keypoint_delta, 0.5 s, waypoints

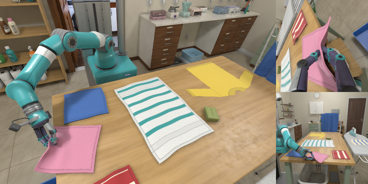R -294 507 271, 52 63 -58, -78 63 -2, 1, tips 0 -9 124, 10 5 124, -10 8 125. Camera 542, 3 67 75, 100 -5 0

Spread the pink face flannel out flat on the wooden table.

R554469501457532500459519500t500510496i500493497m500491496
